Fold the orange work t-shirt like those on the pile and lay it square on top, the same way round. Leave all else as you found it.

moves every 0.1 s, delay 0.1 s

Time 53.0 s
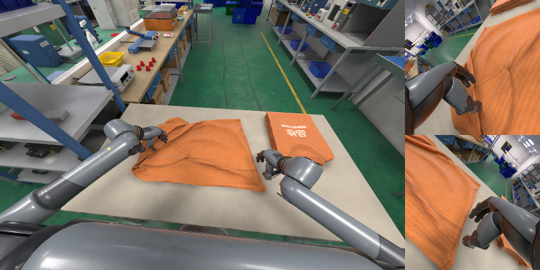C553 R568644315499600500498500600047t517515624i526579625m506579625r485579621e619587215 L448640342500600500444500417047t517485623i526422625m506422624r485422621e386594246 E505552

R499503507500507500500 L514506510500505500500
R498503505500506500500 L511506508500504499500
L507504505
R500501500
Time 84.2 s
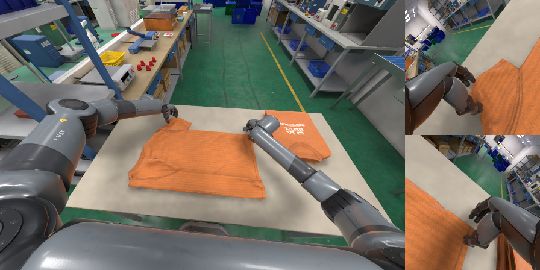C553 R570660374501600500508500600043t516517624i526576625m506577625r485577621e598604265 L451659404500600500451499413054t517489624i527418625m506418624r484418621e418564310 E505552

L499506502
hold
hold
hold
hold
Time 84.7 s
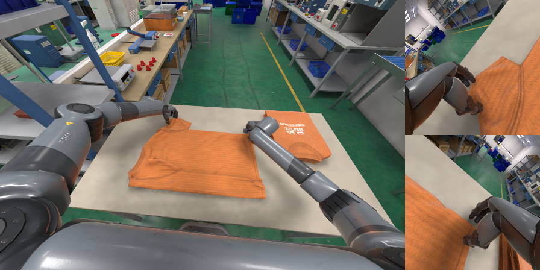C553 R570661374501600500508500600043t516517624i526576625m506577625r485577621e597604265 L450661405499600500451500413054t517489624i527418625m506418624r484418621e420568310 E505552

R500501500 L500501500
R500502500
R499502500 L501502499
R500502500 L501503499
R500503500 L500503499
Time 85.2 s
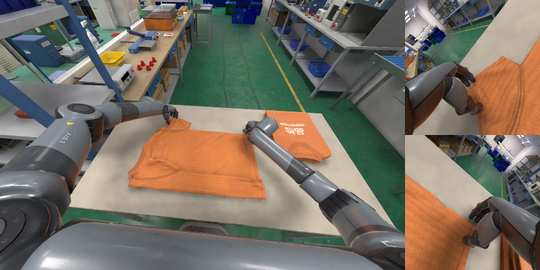C553 R570662374501600500508500600043t516517624i526576625m506577625r485577621e597604265 L450661405499600500451500413054t517489624i527418625m506418624r484418621e420568310 E505552

R500503500 L500503500
R500503500 L500503500
R500503500
R500503500
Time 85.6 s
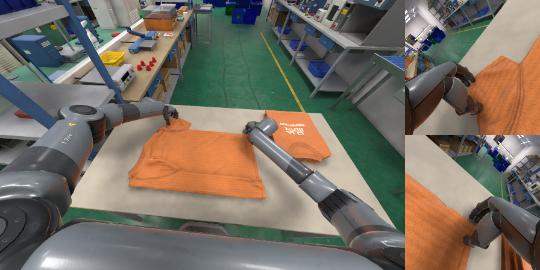C553 R570663374501600500508500600043t516517624i526577625m506577625r485577621e597605265 L450662405499600500451500413054t517489624i527418625m506418624r484418621e421569310 E505552

Rt501500500 L500502500t500499500
L500503500
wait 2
Rt501501500i500499500m500498500r500499500 Lt500498500i500501500m500501500r500501500
R500503498t501507500i499493500m500492500r501493500 Lt500493500i499507500m500507500r501507500
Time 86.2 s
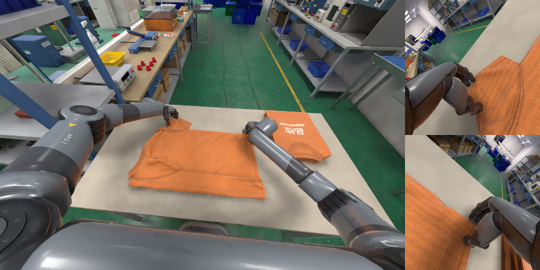C553 R570663375501600500508500600043t516517624i526577625m506577625r485577621e596605265 L450663405500600500451500413054t517489624i527418625m506418624r484418621e421570310 E505552

R500503497t501512500i499488500m500488500r501488500 L500503500t500488500i499512500m500512500r501512500
R500503496t501506499i500498499m500498499r501493500 Lt500488500i499512500m500512500r501512500
R501504496t501501500i500499500m500498500 Lt500490500i499512500m500505500r501506499
R500503497t501501500i500498500m500499500r500497500 Lt500497500i499506500m500505500r500505499
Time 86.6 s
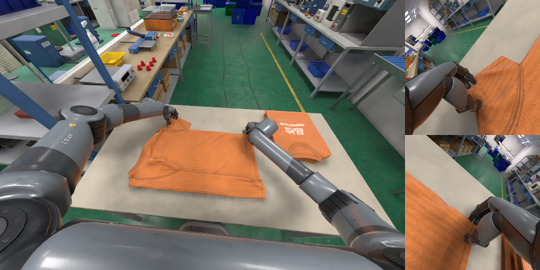C553 R570663373501600500508500600029t516522624i525568625m506568625r486568621e597605265 L450663406500600501451500413035t517479624i526426625m506429625r485429621e421570310 E505552

R500503497t501512498i499492499m500494499r501494500 Lt500497500i499506500
R500503497t502522494i499487496m500492497 Lt501493498i499506498r501506500
Rt503529490i499484495m500490497r500496500 Lt502482495i499513497m500505498
Rt502521492r500497500 L499504500t502477493i499516496m500507498r500504500
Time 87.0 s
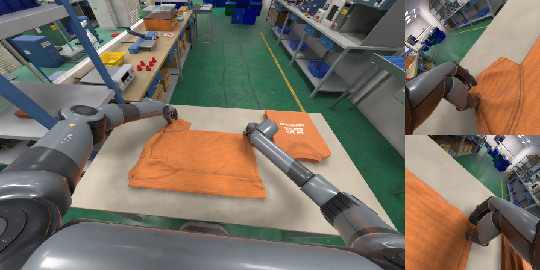C553 R570663372501600500508500600014t517532622i525562623m506564624r486563621e597605263 L450663406500600501451501413026t517474624i526431625m506433625r486434621e421570310 E505552

Rt501509497i499493499m500495499r500496500 Lt501485495i499510497m500505498
Rt501504499i500495499m500498500r500496500 Lt500496499i500504499r500503500
R500501499t501510496i499491497m500495499r500496500 Lt501493498i499507498m500504499r500504500
R500502497t502515494i499488496m500493498r500496500 Lt502487495i499511497m500506499
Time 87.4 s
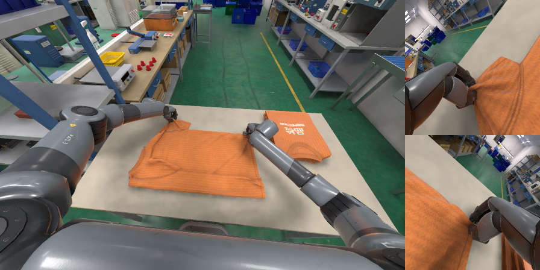C553 R570664372501600500508500600000t518542619i524557623m506558623r486558621e597605263 L450663405500600500451500413003t518458619i525440623m506438623r486438621e421570310 E505552

R500502496 Lt502485494i499513496m500506499
R499502495t502516494i499487496m500493498r500498500 L499503499t502485493m500506498r500502500
R499503496t502516493i499486495r500498500 Lt502484493i499514495m500507498r500503500
Rt502517492m500492497r500498500 Li499515495
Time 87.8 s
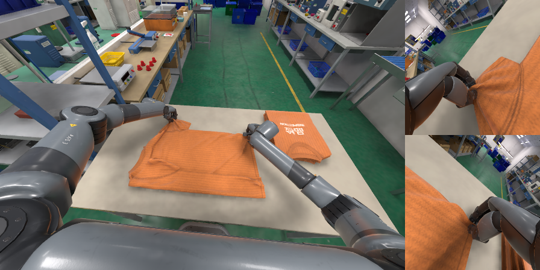C553 R570664370501600501508499600000t518543620i524557623m506557623r487555621e598606261 L451663406500600501451500413000t518457620i525440623m506440623r486442621e421570310 E505552

R500504498t502518492i499484494m500492497r500497500 Lt502483493
Rm500492497 Lt502482492m500508497r500502500
Li499516494
Rm500491496 Lm500508497r500502500
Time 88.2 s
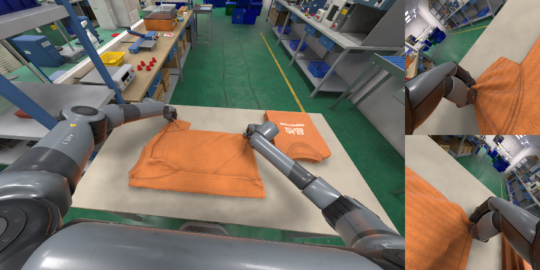C553 R570664370501600501508499600000t518543620i524557624m506556624r487551621e598606261 L451663406500600501451501413000t518457620i525441624m506442624r487445621e421570310 E505552

Rt502519491i499483493r500499500 Lt502481491
Lm500508497
hold
Li499517494
hold
R500503499 L498502499499499501500
R500501499 L496498499t503480491m500509496r500501500
R500498499499499500500 L494494499499498500500
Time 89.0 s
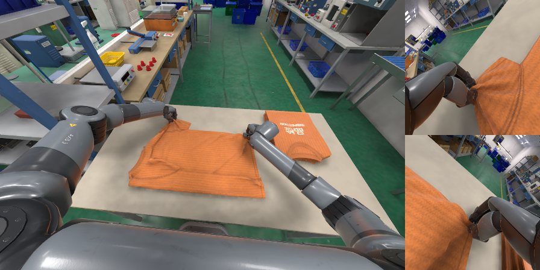C553 R570664370501600501508499600000t518543620i524557624m506555624r487550621e598606261 L451663406500600500451500413000t518458621i525441625m506442624r487447621e421570310 E505552

R501495500 L493489499500497500500i499517493
R502493500499500500500 L493487499500497500500t502479490r500501500
R502492500 L492487499500496500500
R502492500 L490489498499495500500
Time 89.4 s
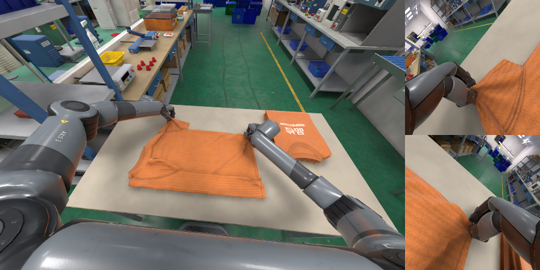C553 R570662370501600500507500600000t518543620i524557624m506555624r487550621e599605261 L448659405499600500454500411000t518458621i525442625m506443624r487448621e418565309 E505552

R502492501 L489489499500495500500
R502492500 L488491499500495500500
R503493499 L487492499500495500500
R504495498499499500500 L486494498500496500500
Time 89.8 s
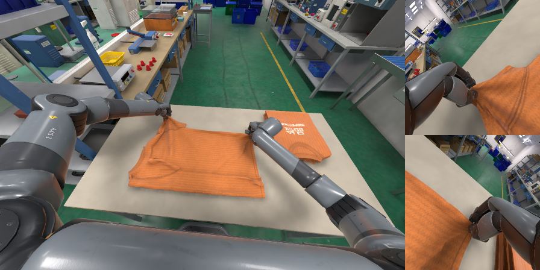C553 R571658370501600499508501600000t518543620i524557624m506555624r487550621e600604261 L443654404499600500461499408000t518458621i525442625m506443624r487448621e414560308 E505552

R504496498 L487495498500496500500e494492498
L491496499e497494500
R501499499 L495498500
hold
